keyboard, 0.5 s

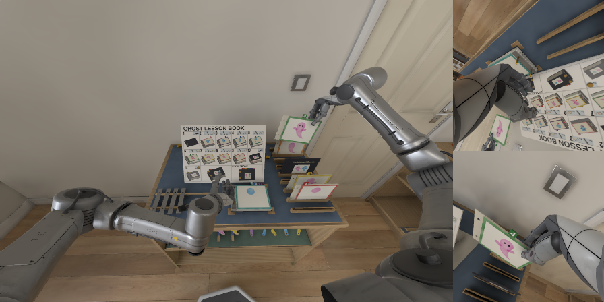R 401 363 611, -17 98 -6, -2 5 100, 0, tips 17 42 134, 26 58 136, 6 58 135, -11 56 131. L -16 498 385, 6 1 100, -48 -88 4, 37, tips 14 -24 134, 26 -77 135, 7 -77 136, -11 -43 71. Base. Head -12 41. Camera 1465, 0 67 75, 100 0 0

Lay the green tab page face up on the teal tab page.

R> a25 f3 s45 k2 j7 thumb 0 -1 0 L> r8 w3 i11 e9 j11
